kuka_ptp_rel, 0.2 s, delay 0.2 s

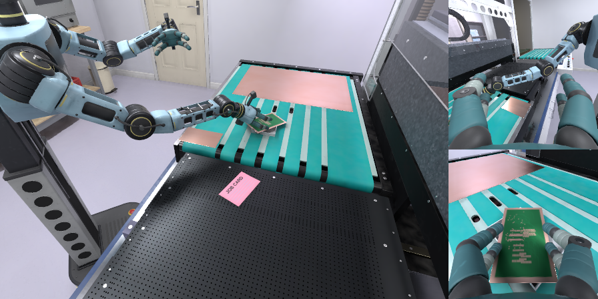R joints 45 3 -7 46 8 -31 89, 780 -223 41, 86 5 -51, 7 -100 0, 60, tips 19 -38 131, 19 38 131, -19 46 131, -19 -45 131. L joints 52 26 -28 73 127 -90 16, 509 64 298, -27 -96 -7, -95 28 -12, 112, tips 19 66 131, 19 -66 131, -19 -66 131, -19 66 131. Torso joints 766. Camera 247 -911 574, 35 69 -64, 89 -45 1

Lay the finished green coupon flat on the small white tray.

R: PTP_REL {A1 -0.07, A2 0.01, A3 0.02, A4 0.12, A5 0.00, A6 -0.05, A7 -0.01}
R: GRIP(65.7)
R: SET_thumb({thumb_x 0.0, thumb_y -7.5, thumb_z -0.4})
R: SET_index({index_x 0.0, index_y 7.4, index_z 0.0})
R: SET_middle({middle_x 0.0, middle_y 5.5, middle_z 4.0})
R: SET_ring({ring_x 0.0, ring_y -5.5, ring_z 4.0})
